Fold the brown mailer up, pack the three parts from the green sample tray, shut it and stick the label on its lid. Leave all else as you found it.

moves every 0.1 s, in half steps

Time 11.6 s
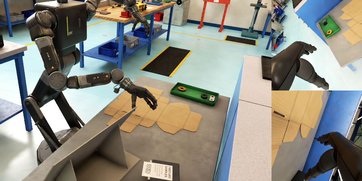C528 R523669520524557422594507533096t515488623i521606624m504606625r487607622l472604602e413644538 L519611697500600500409500541096t515512623i521394624m504394625r487393622l472396602e437555756

R430546461589574508500e500502504
R449518479578566502500e507498501
R464500492568558500500e511494500
R471494500559548500500e511494500
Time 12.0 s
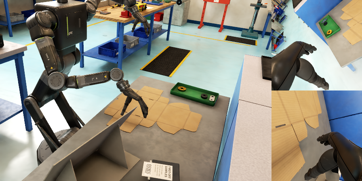C528 R512674518496590457600501493096t515488623i521606624m504606625r487607622l472604602e413644538 L519611697500600500409500541096t515512623i521394624m504394625r487393622l472396602e437556756

R477490502548538500500e508494499
R481492502538530501500e506496499
R486492502527524501500e506498499
R490494502519516503500e506498499
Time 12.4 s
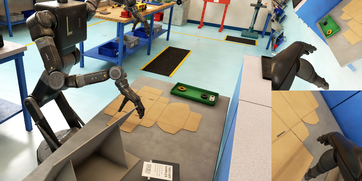C528 R508673520489598482596506474096t515488623i521606624m504606625r487607622l472604602e414643538 L519611697500600500409500541096t515512623i521394624m504394625r487393622l472396602e437555756

R495494502512508501500
hold
R499498498
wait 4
R498498496
hold
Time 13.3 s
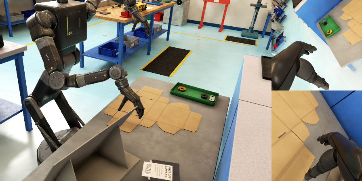C528 R508673520488598485596507472096t515488623i521606624m504606625r487607622l472604602e415643538 L519611697500600500409500541096t515512623i521394624m504394625r487393622l472396602e437556756

hold
hold
R499538498 L512528464502502499500
R499572498 L528560430504504500500
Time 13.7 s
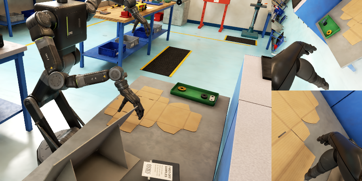C528 R507677520488598485596507472096t515488623i521606624m504606625r487607622l472604602e414643538 L521615693500600500409500542096t515512623i521394624m504394625r487393622l472396602e439556756

R497566499500502500500 L538580408506506499500
R501528497 L540580408506504499500
L538578408505504498500
L536578409505504498500
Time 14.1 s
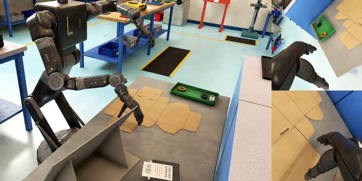C528 R508683520488598485596507471096t515488623i521606624m504606625r487607622l472604602e413645540 L529631676500600504410498544096t515512623i521394624m504394625r487393622l472396602e462576753

L534578410507506497500
L534576410508506499500
L534576410508506499500e567604419
L536578409505504498500e558590415
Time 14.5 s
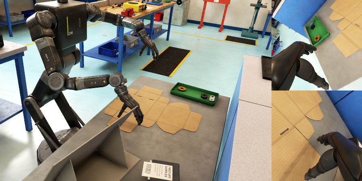C528 R508683520488598485596507471096t515488623i521606624m504606625r487607622l472604602e413645540 L536646659500600509412496547096t515512623i521394624m504394625r487393622l472396602e478602739

L534578410507504497500e548580412
L534578410505506498500e540572409
L535576412505506498500e535562407
L535578412505506498500e531554407
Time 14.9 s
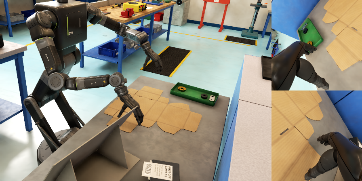C528 R508683520488598485596507471096t515488623i521606624m504606625r487607622l472604602e413645540 L543662641501599513414495550096t515512623i521394624m504394625r487393622l472396602e487616721

L533578413507506497500
L536576414507506497500
L536576414505504498500
L534572419505504498500
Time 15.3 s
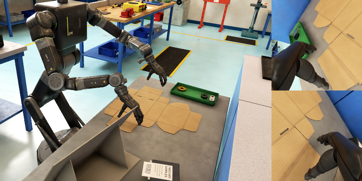C528 R508683520488598485596507471096t515488623i521606624m504606625r487607622l472604602e413645540 L550678624502598518415492552096t515512623i521394624m504394625r487393622l472396602e491625701

L520548447
L510518478
hold
hold
